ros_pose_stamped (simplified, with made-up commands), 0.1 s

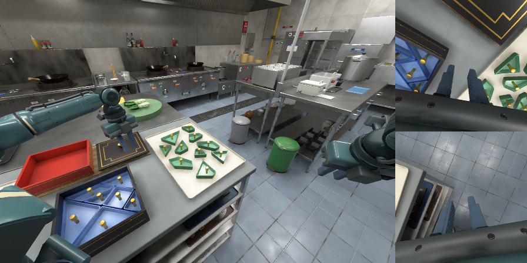R 478 -213 1018, 41 0 -91, 0 -100 0, 25. L 427 451 954, -3 -14 -99, 97 -24 1, 25. Base. Head 21 33. Camera 114 31 1318, 78 30 -55, 36 -93 0
right_pose: {position: {x: 0.4776, y: -0.2127, z: 1.0177}, orientation: {x: -0.977, y: 0.000, z: -0.212, w: 0.002}}
right_gripper: {position: 0.0254}
left_pose: {position: {x: 0.4266, y: 0.4508, z: 0.9541}, orientation: {x: 0.785, y: 0.615, z: -0.054, w: 0.048}}
left_gripper: {position: 0.0254}
base: {forward: 0.0000, left: 0.0000, turn_left: 0.000}
head: {pan: 0.367, tilt: 0.580}

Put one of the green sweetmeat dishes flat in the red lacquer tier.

right_pose: {position: {x: 0.4764, y: -0.2120, z: 1.0182}, orientation: {x: -0.977, y: 0.000, z: -0.212, w: 0.001}}
left_pose: {position: {x: 0.4253, y: 0.4509, z: 0.9541}, orientation: {x: 0.785, y: 0.615, z: -0.053, w: 0.049}}
base: {forward: 0.0241, left: -0.0199, turn_left: -0.062}
